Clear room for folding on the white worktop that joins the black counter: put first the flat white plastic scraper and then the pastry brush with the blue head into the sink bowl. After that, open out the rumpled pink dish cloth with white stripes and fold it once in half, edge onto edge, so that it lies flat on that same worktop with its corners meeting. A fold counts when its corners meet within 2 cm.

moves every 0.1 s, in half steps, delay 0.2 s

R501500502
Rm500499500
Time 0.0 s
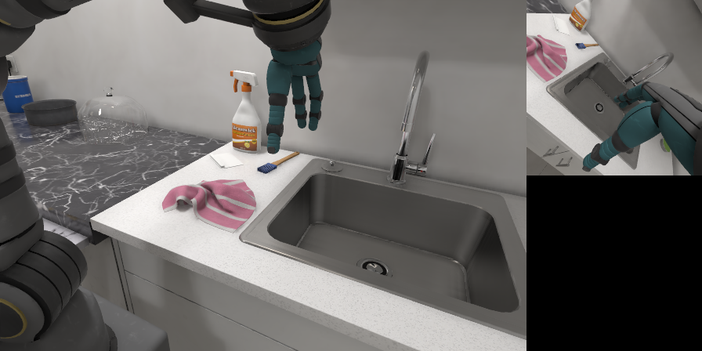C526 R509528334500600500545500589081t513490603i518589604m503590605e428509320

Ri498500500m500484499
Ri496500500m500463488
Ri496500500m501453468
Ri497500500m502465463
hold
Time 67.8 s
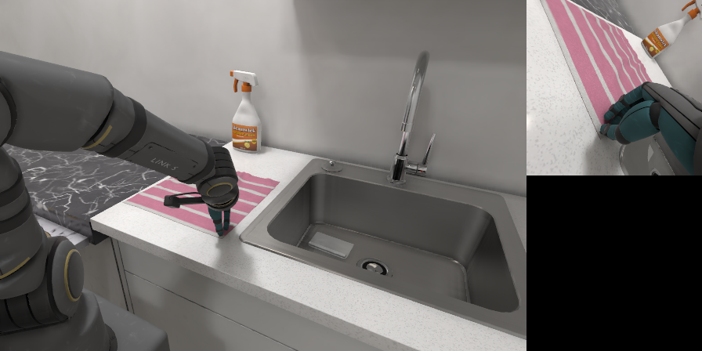C526 R480599384500600502503498600006t513530604i518549605m503549605e442513304

hold
R500482500t500495501i500501500m500501500
R496460502t500489501i500507500m500507500
R482442512t500485500i500512500m500513500
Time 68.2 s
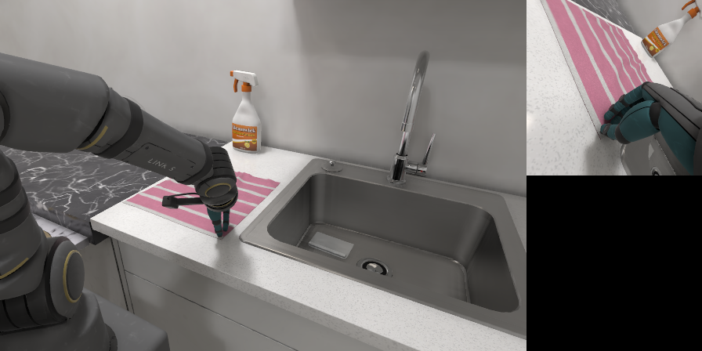C526 R480599384500600502503498600007t513530604i518549605m503549605e441513303

R463438524499502498500t500489499i500511500
R442456536500510491500t500495499i500507500
R424476545497520481500t500499500m500503500
R405492556497526477500
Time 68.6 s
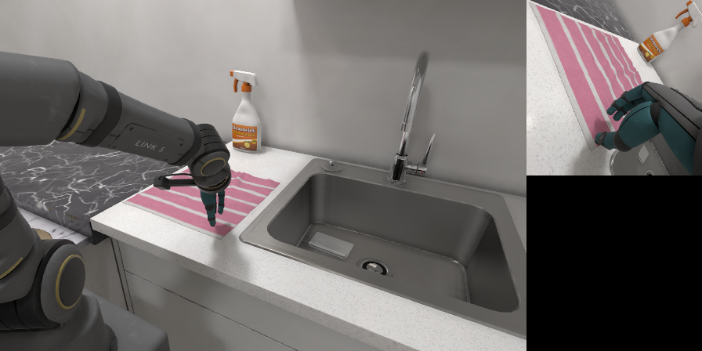C526 R476589386501600501504498600032t513516604i518561605m503561605e437513300

R390500566497528474500e427492530
R381502571498528476500e433492540
R379502571498526476500e441494550
R377502571498526476500
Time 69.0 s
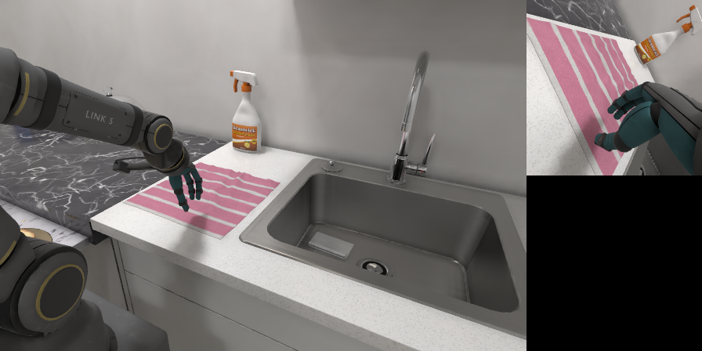C526 R460587396515599498519499598034t513516605i518562605m503563605e425512302

R378504572498526476500
R380504569497524477500
R389504564498522479500
R405502556501520481500
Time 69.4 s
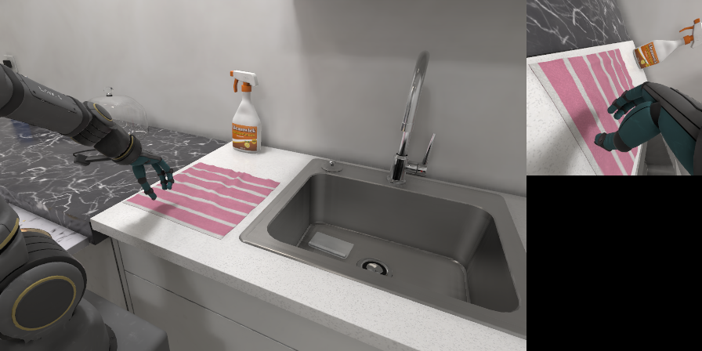C526 R440588407530595491535498594034t513516605i518562605m503563605e416511313

R424504550505520484500
R446526538505514488500
R461554525
R477562512
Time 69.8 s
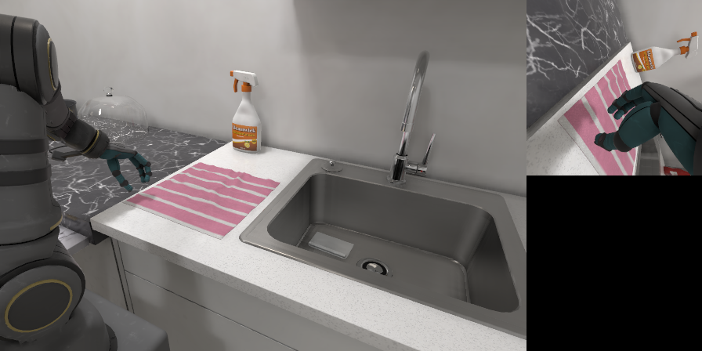C526 R424588417539591486546494589034t513516605i518562605m503563605e432511336

R488550504
R497530499
hold
R502504499
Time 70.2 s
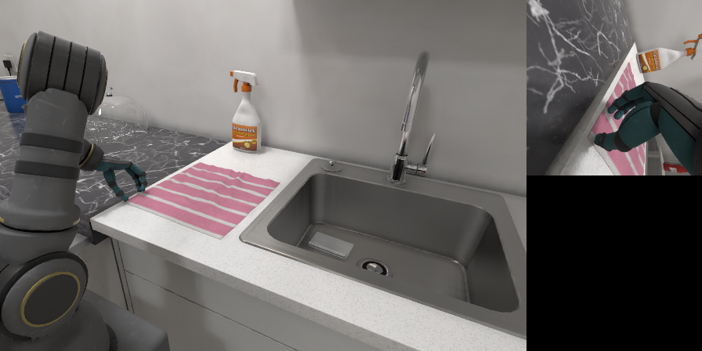C526 R420598419541590486548492588034t513516605i518562605m503563605e438517351

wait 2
Rt501506500i500495500m500495500
hold
Ri500494500m500495500
Rt502506500i500494500m500495500
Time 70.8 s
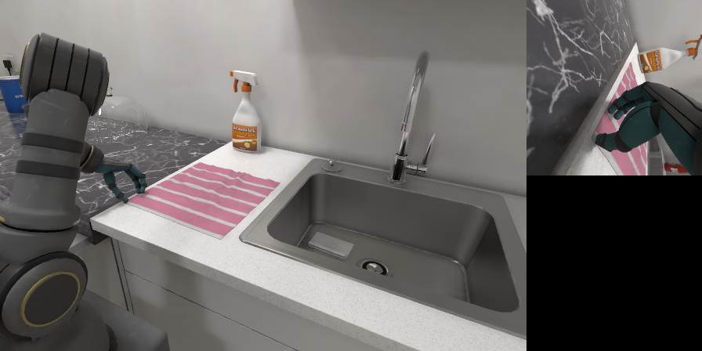C526 R420598419541590486547492588033t511517605i518561605m503562605e438518352

Ri500494500m500495500
Rt502505500i500494500m500495500
Rt501505500i500493499m500495500
R502504499t501505500i500492499m500495500
